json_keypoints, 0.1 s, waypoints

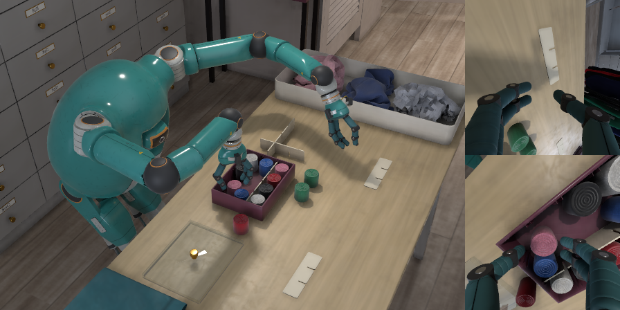R 453 -53 67, 2 1 -100, 64 77 2, 55, tips 0 -36 145, 12 36 147, -12 36 147. L 738 240 102, 53 -23 -82, 74 -35 57, 34, tips 0 26 145, 12 -25 147, -12 -25 147. Base. Camera 1045 -1312 1262, -34 71 -62, 91 41 -2
{"right": {"points": [450.3, -54.1, 187.2, 428.8, -81.7, 66.4, 476.8, -24.0, 68.0], "thumb": [0.0, -36.3, 145.5], "index": [11.5, 35.7, 146.6], "middle": [-11.5, 36.0, 146.9]}, "left": {"points": [675.3, 266.9, 200.4, 758.4, 230.4, 117.5, 718.4, 249.0, 86.6], "thumb": [0.0, 25.9, 145.5], "index": [11.5, -25.4, 147.0], "middle": [-11.5, -24.7, 146.5]}, "base": [0.0, 0.0, 0.000]}

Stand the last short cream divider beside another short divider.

{"right": {"points": [450.5, -53.9, 170.3, 428.3, -82.4, 49.7, 477.2, -23.7, 51.0], "thumb": [0.0, -37.5, 145.5], "index": [11.5, 36.4, 146.6], "middle": [-11.5, 36.3, 147.0]}, "left": {"points": [623.1, 263.3, 207.5, 664.8, 209.7, 104.9, 634.3, 250.2, 85.7], "index": [11.5, -25.5, 147.0], "middle": [-11.5, -24.4, 146.4]}, "base": [-0.3, -0.5, 0.000]}
